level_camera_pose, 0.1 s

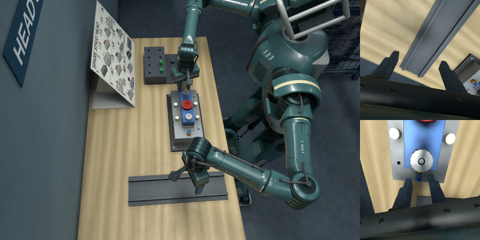R 69 1077 898, 0 100 -1, -92 0 -38, 31. L 92 1007 438, 0 100 0, -38 0 93, 80. Base. Camera 1179, 4 83 56, 100 -5 0
R517769475500600499408500462031 L523752359500600500462500593080 B500500500

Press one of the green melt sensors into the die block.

R514765479500600499420500439031 L523752360
